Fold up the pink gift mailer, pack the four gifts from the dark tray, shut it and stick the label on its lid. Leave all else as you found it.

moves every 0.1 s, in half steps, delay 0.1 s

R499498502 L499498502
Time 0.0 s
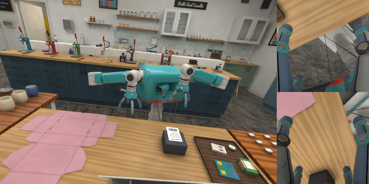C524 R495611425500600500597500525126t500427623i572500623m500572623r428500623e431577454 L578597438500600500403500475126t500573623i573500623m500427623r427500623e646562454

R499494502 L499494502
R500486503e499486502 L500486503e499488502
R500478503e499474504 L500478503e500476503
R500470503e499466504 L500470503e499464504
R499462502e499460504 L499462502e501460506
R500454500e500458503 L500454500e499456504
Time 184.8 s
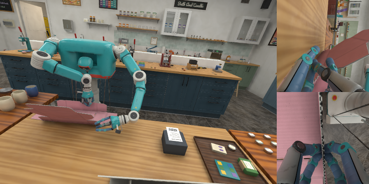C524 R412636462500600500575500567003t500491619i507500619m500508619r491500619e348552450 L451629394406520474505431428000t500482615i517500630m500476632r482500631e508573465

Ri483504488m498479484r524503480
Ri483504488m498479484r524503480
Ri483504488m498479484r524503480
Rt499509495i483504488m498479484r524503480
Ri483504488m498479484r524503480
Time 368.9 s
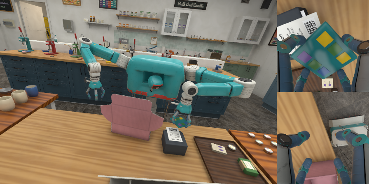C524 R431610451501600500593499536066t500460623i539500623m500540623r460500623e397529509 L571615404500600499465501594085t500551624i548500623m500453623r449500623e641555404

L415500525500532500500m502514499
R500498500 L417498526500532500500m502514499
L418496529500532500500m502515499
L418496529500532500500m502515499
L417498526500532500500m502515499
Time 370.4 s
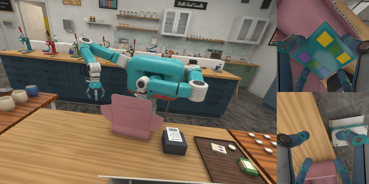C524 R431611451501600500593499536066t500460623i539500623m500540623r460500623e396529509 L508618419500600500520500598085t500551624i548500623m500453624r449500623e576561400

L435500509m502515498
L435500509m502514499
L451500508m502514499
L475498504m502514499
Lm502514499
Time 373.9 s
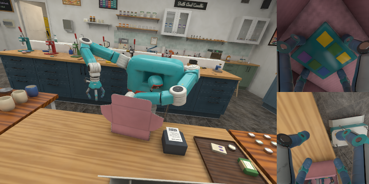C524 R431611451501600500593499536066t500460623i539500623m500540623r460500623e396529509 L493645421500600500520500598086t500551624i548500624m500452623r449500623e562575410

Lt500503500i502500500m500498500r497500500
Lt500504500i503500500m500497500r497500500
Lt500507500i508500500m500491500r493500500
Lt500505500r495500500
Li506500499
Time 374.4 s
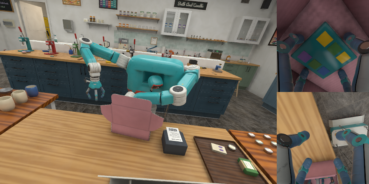C524 R431611451501600500593499536066t500460623i539500623m500540623r460500623e396529509 L493645421500600500520500598099t500558624i554500624m500446624r443500624e562575410

Lm500497499
Lt500500499
hold
hold
L499484502
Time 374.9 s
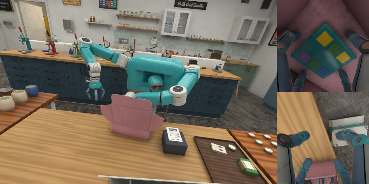C524 R431611451501600500593499536066t500460623i539500623m500540623r460500623e396529509 L493645421500600500520500598104t500559623i558500623m500441623r442500624e562575410

L500458500
L500438500
L501430503
L501432504
L499432502
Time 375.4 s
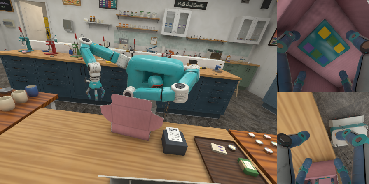C524 R431611451501600500593499536066t500460623i539500623m500540623r460500623e396529509 L493633421500600500520500598105t500559623i558500623m500441623r442500624e563567407

L499434502
L499436502
L499450502
L499474502
L502492501
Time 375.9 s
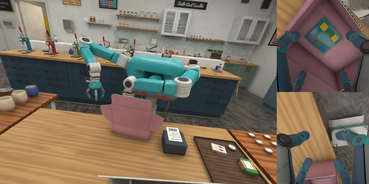C524 R431611451501600500593499536066t500460623i539500623m500540623r460500623e396529509 L492618421500600500520500598105t500559623i558500623m500441623r442500624e563559406

hold
hold
hold
L535494497500496500500
L568492492500492500500
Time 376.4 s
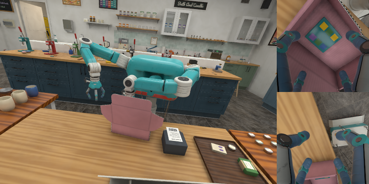C524 R431611451501600500593499536066t500460623i539500623m500540623r460500623e396529509 L493618421500600500520500598105t500559623i558500623m500441623r442500624e566559405

L584490489500492500500e574504464
L583490493500492500500
L580490494500492500500
L581490492501492498500
L582492490501492498500
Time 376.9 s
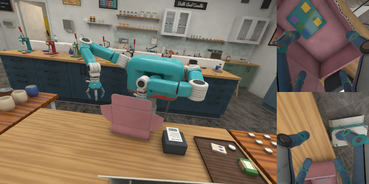C524 R431611451501600500593499536066t500460623i539500623m500540623r460500623e396529509 L515616418500600500513500599105t500559623i558500623m500441623r442500624e587559397

L582492490500490500500t500502500i503500500m500497500r497500499
L580492490500484500500
L580494490501476498500t500503500i504500500m500497500r496500499
L580496490501470498500t500504500i504500500m500496500r496500500
L582498490500470500500t500503500m500497500
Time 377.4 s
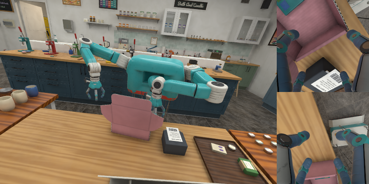C524 R431611451501600500593499536066t500460623i539500623m500540623r460500623e396529509 L537615415500600500496500600110t500562623i562500623m500438623r439500623e609558395

L582498488500470500500t500505500i505500500m500495500r495500500
L581496486501470498500t500502500i502500500m500498500r498500500
L580496488501470498500t500505500i505500500m500495500r495500500
L580496488500470500500t500502500i502500500m500498500r498500500
L580494488500470500500t500506500i506500500m500494500r494500500
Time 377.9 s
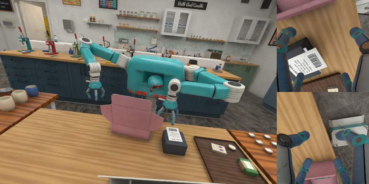C524 R431611451501600500593499536066t500460623i539500623m500540623r460500623e396529509 L560615412500600500468500595123t500568623i568500623m500432623r432500623e633557400

L582494484500472500500
L581498469500472500500t500503500
L581504456500472500500
L582504448501472498500
L582500446501472498500
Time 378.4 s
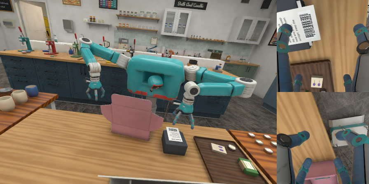C524 R431611451501600500593499536066t500460623i539500623m500540623r460500623e396529509 L582616404500600500444500583126t500573623i573500623m500427623r427500623e655552413

L585500445500472500500
L585504445500474500500
L584506447498474499500e534478542
L582506448498472499500
L580502447500472500500
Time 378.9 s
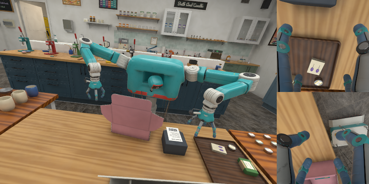C524 R431611451501600500593499536066t500460623i539500623m500540623r460500623e396529509 L605618388500600500424500566126t500573623i573500623m500427623r427500623e666547425

L582502448500472500500
L582504448500472500500
L582504448498474499500
L582504446498474499500
L584504447500472500500
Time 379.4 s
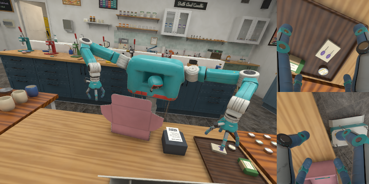C524 R431611451501600500593499536066t500460623i539500623m500540623r460500623e396529509 L627619374500600500410500544126t500573623i573500623m500427623r427500623e669547430

L584504447500472500500
L581506450499474497500
L566514462499484497500
L552524472
L546530478500500500500
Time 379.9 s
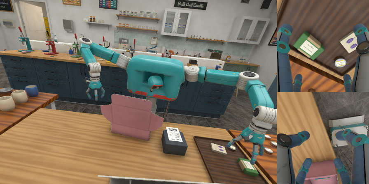C524 R431611451501600500593499536066t500460623i539500623m500540623r460500623e396529509 L647623361500600500403500524126t500573623i573500623m500427623r427500623e668551427

L541528480
L524516487
L508504496
hold
hold
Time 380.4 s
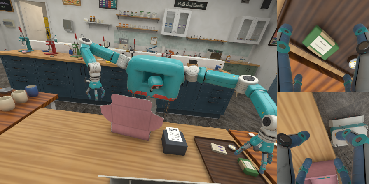C524 R431611451501600500593499536066t500460623i539500623m500540623r460500623e396529509 L654628357500600501403500525126t500573623i573500623m500427623r427500623e667554425

hold
hold
hold
hold
hold
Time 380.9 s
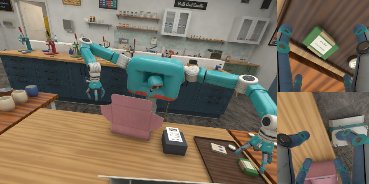C524 R431611451501600500593499536066t500460623i539500623m500540623r460500623e396529509 L654628357500600500403500525126t500573623i573500623m500427623r427500623e667554425

hold
hold
hold
hold
L500506500t500495500i496500500m500505500r505500500
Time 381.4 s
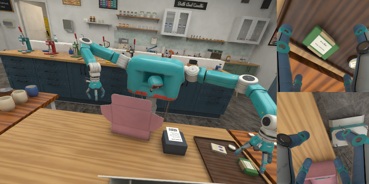C524 R431611451501600500593499536066t500460623i539500623m500540623r460500623e396529509 L654628357500600500403500525126t500573623i573500623m500427623r427500623e667554425

L502518501t500490500i491500500m500510500r510500500
L502524501t500494501i496500501m500504501r504500501
L502522501t500494501i491500502m500509502r509500502e496504494
L500512500t500499500i496500500m500504500r504500500
Li498500499m500502499r503500499
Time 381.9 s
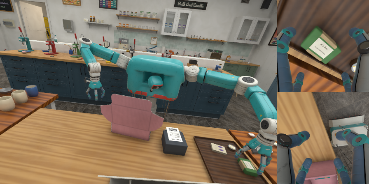C524 R431610451501600500593499536066t500460623i539500623m500540623r460500623e396529509 L655634357500600501403500525114t500564624i564500625m500437625r437500624e666556424

Lt500499499i499500498m500500498r500500498
Lt500499500i498500500m500502500r502500500
Lt500493501i489500501m500511501r511500501
Lt500499500i497500500m500503500r503500500
L499498502t500497499i498500499m500501499
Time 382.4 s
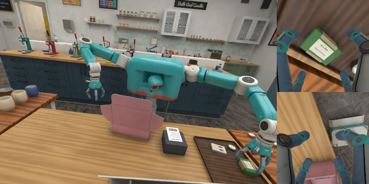C524 R431611451501600500593499536066t500460623i539500623m500540623r460500623e396529509 L655634357500600500403500525103t500560624i557500624m500443624r444500624e666556424

L492504504t500499500i499500500m500501500r502500500
L487510506t500493500i491500500m500509500r510500500
L483514505t500496500i497500500m500503500r502500500
L483514505t500497500i496500500m500504500r503500500
Li502500500m500497500r497500500
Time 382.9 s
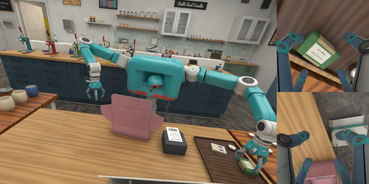C524 R431611451501600500593499536066t500460623i539500623m500540623r460500623e396529509 L652637358500600500403500525093t500555623i552500624m500448624r448500624e666557424

L497502503
L499504502
L499512502
L502514501
L502514501
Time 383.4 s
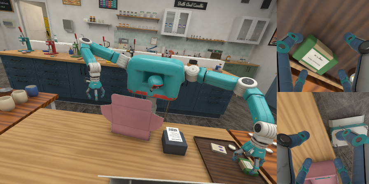C524 R431611451501600500593499536066t500460623i539500623m500540623r460500623e396529509 L651640358500600500403500525096t500555624i553500624m500446624r446500624e665559423

L500514500
L499512502
L499506502
hold
Lm500499499
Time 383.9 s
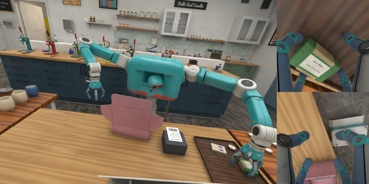C524 R431611451501600500593499536066t500460623i539500623m500540623r460500623e396529509 L651643358500600500403500525095t500555624i553500624m500446624r446500624e665560423

hold
hold
L504496499t500494500i497500500m500505500r503500500
L509496499t500490499i492500499r508500499
L510496497t500490499i490500499m500506500r510500499
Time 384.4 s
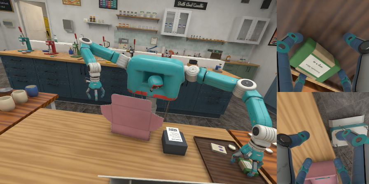C524 R431611451501600500593499536066t500460623i539500623m500540623r460500623e396529509 L651643358500600500403500525089t500552624i552500624m500449623r448500624e665560423

L510496497t500492500i489500500m500509500r511500500
L509496499t500494500i501500500m500512500r512500500
L509498499t500494500m500512500r500500501
L511498500t500489500i503500500m500499500r499500500
L508498501t500488500
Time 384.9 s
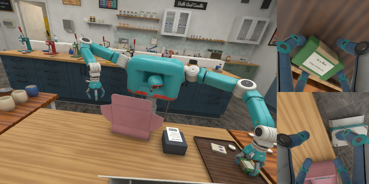C524 R431611451501600500593499536066t500460623i539500623m500540623r460500623e396529509 L654643357500600500403500525066t500539623i548500623m500460623r456500624e664561423

Lt500488500
L504496499t500498500i497500500m500503500r503500500
Lt500498499i489500500m500511499r511500499
Lt500494497i482500498m500517497r517500497
Lt500490496i480500497m500519495r520500496
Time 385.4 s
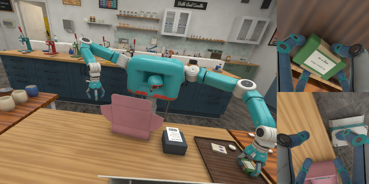C524 R431611451501600500593499536066t500460623i539500623m500540623r460500623e396529509 L655643357500600500403500525053t500529623i547500623m500463623r457500623e665561423

L499496502
Lt500492497
Li481500497
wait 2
L499490502
L500484500
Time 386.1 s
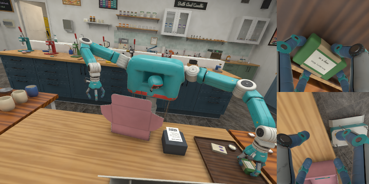C524 R431611451501600500593499536066t500460623i539500623m500540623r460500623e396529509 L655643357500600500403500525051t500528622i546500623m500464623r458500623e665561423

L500482500
L500480500
L501468503
L501456503
L501450503
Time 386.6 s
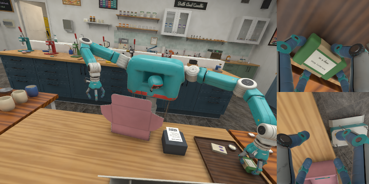C524 R431611451501600500593499536066t500460623i539500623m500540623r460500623e396529509 L655638357500600500403500525051t500528622i546500623m500464623r458500623e666557424

L499454502
L502472501
hold
hold
L499496502
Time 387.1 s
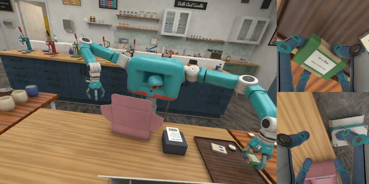C524 R431611451501600500593499536066t500460623i539500623m500540623r460500623e396529509 L655631357500600500403500525051t500528622i546500623m500464623r458500623e667555425

L497492503
L485476514500506500500
L470460526500514500500
L461452533500516500500
L461450533500516500500
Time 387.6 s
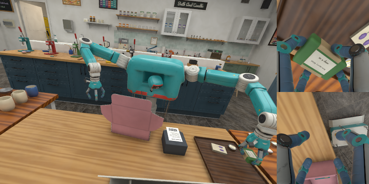C524 R431611451501600500593499536066t500460623i539500623m500540623r460500623e396529508 L649625362500600500405500532051t500528622i546500623m500464623r458500623e669550428

L462450529500516500500
L462454531500516500500
L450468540500520500500
L435484547500522500500
L425492552502524501500
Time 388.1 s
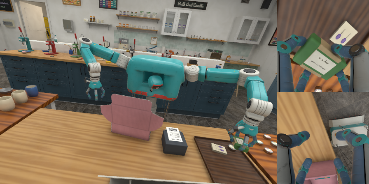C524 R431610451501600500593499536066t500460623i539500623m500540623r460500623e396529508 L636616372501600500413501549051t500528622i546500623m500464623r458500623e671545433

L423494552502524501500
L421494551499524502500
L420494548499524502500
L422492547500524500500t500493498i481501497r519501496e484502478
L422492547502524501500i481501497r519501496
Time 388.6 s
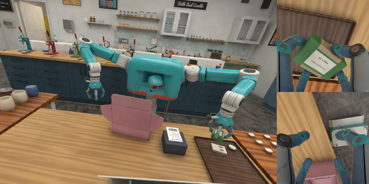C524 R431611451501600500593499536066t500460623i539500623m500540623r460500623e396529509 L615615385500600500426500567051t500528622i546500623m500464623r458500623e669545430

L422492547502524501500i481501497r519501496
L424492548500524500500i481501497r518501497
L423494550500524500500i481502497r518502497
L423494550500524500500i481502497r518502497
L423492552499524502500i481502497r518502497
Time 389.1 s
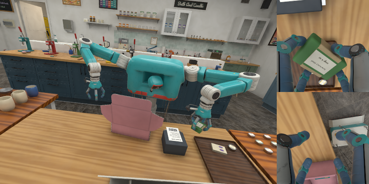C524 R431610451501600500593499536066t500460623i539500623m500540623r460500623e396529509 L593614398501600500443500582051t500528622i546500623m500464623r458500623e661549419

L422492553501524503500i481502497r518502497
L423492552502524501500i481502497r518502497e440516447
L423494545500524500500i481502497r518502497e432514447
L421496532500524500500i481502497r518502497
L419498520500526500500i481502497r518502497
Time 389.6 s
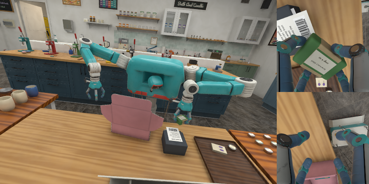C524 R431611451501600500593499536066t500460623i539500623m500540623r460500623e396530509 L572614410500600500463500593051t500528622i546500623m500464623r458500623e644554405

L421496515500528500500i481502497r518502496
L423498514500528500500i481502497r518502496
L423500515499526502500i481502497r518502496
L421500515499526502500i481502497r518502497
L421498515500526500500i481502497r518502497
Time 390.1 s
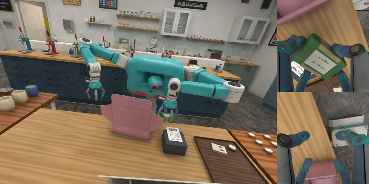C524 R431610451501600500593499536066t500460623i539500623m500540623r460500623e396530509 L550614413500600500488500599051t500528622i546500623m500464623r458500623e621559396

L423498515500526500500i481502497r518502497
L423498515500526500500i481502497r518502496
L428498513499526502500i481503497r518503496
L457498508499516502500i481503497r518503496
L486496504i481503497r518503497
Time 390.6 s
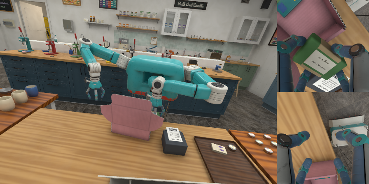C524 R431611451501600500593499536066t500460623i539500623m500540623r460500623e396530509 L532615416500600500510500599051t500528622i546500623m500464623r458500623e601560395

Li481503497r518503497
Li481503497r518503497
L495496502500502500500i481503497r518503496
L468496508500512500500i481503497r518503496
L438498512500520500500i481503497r518503496
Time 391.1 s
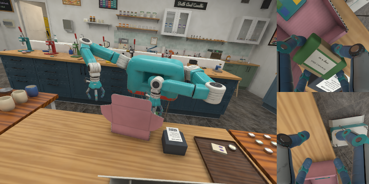C524 R431610451501600500593499536066t500460623i539500623m500540623r460500623e396530509 L529615417500600500514500599051t500528622i546500623m500464623r458500623e598560395

L426498512500514500500i481503497r518503497
L426498510i481503497r518503497
L431500510i481503497r518503497
L430502512i481503497r518503496
L430502512i481503497r518503496
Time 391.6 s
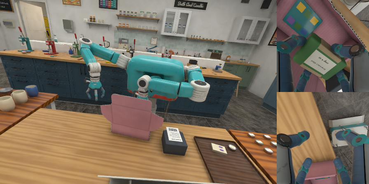C524 R431611451501600500593499536066t500460623i539500623m500540623r460500623e396530509 L509616419500600501520499598051t500528622i546500623m500464623r458500623e578560399

L430502512i481503497r518503496
L431500510i481503497r518503496
L437500510i481503497r518503496
L462498506i481503497r518503496
L489500502i481503497r518503496
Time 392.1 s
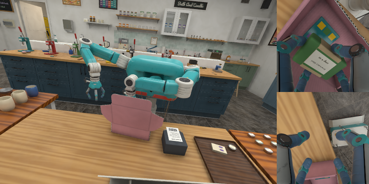C524 R431611451501600500593499536066t500460623i539500623m500540623r460500623e396530509 L493617422500600500520499598051t500528622i546500623m500464623r458500623e563561406

L502514501i481503497r518503496
L504532501i481503497r518503496
L502542501i481504497r518503497
L500544500i481504497r518504497
L500542500i481504497r518504496
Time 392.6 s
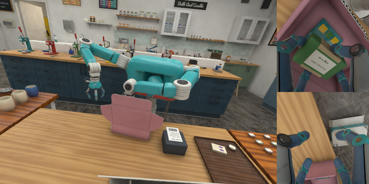C524 R431611451501600500593499536066t500460623i539500623m500540623r460500623e396530509 L493627421500600500520500598051t500528622i546500623m500464623r458500623e563566407

L502542501i481504497r518504496
L501542503i481504497m500516496r518504496
L499538502i481504497r518504496
L499526502i481504497r518504496
L501514503i481504497r518504497
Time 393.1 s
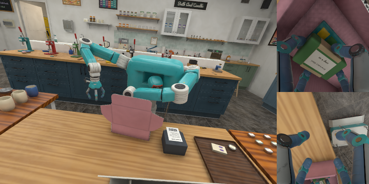C524 R431611451501600500593499536066t500460623i539500623m500540623r460500623e396530509 L493638421500600500520500598051t500528622i546500623m500464623r458500623e563572408

L502506501i481504497r518504497
L500506500i481504497r518504496
L500506500i481504497r518504496
L502506501i481504497r518504496
L502506501i481504497r518504496
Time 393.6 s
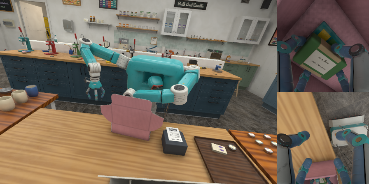C524 R431611451501600500593499536066t500460623i539500623m500540623r460500623e396530509 L493641421500600500520500598051t500528622i546500623m500464623r458500623e563573409

L499506502i481504497r518504496
L499502502i481504496r518504496
Li481504496r518504496
Li481504497r518504496
Lt500492498i481504497r518504496
Li481504497r518504496
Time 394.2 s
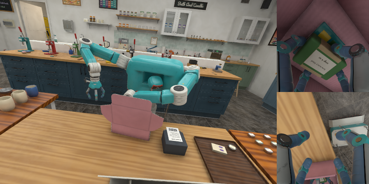C524 R431611451501600500593499536066t500460623i539500623m500540623r460500623e396530509 L493642421500600500520500598051t500528623i546500623m500464623r458500623e563574409

Li481504497r518504496
Li481504497r518504496
Li481504497r518504496
L500498500t500494498i486503498m500512497r514503497
Lt500498500i495501500m500504500r505501500
Lt500501500i501500500m500499500r499500500
Lt500502500i502500500m500498500r498500500
L501498503t500503500i503500500m500497500r497500500
Lt500504500i504500500m500496500r496500500
Lt500514500i507500500m500493500r493500500
Li504500500m500495500r496500500
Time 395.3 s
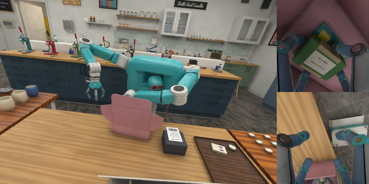C524 R431611451501600500593499536066t500460623i539500623m500540623r460500623e396530509 L493642421500600500520500598063t500535623i552500623m500458623r453500623e563574409

Li500500501r501500500
Li496500500r504500500
Lt500507500i501500500m500494500r499500500
Lt500511500i506500500m500489500r492500500
Li505500500
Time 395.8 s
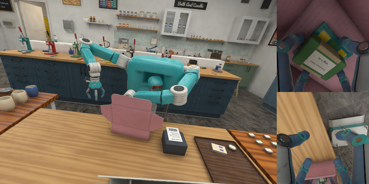C524 R431611451501600500593499536066t500460623i539500623m500540623r460500623e396530509 L493642421500600500520500598085t500550623i554500623m500451623r451500623e563574409

Lt500506500i502500500
hold
hold
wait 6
L500492500
L500474500
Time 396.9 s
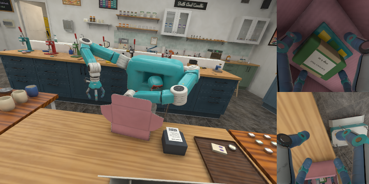C524 R431611451501600500593499536066t500460623i539500623m500540623r460500623e396530509 L493642421500600500520500598097t500555623i556500623m500445623r445500623e563574409

L501452498
L500444500
L499442502
L499442502
L499442502
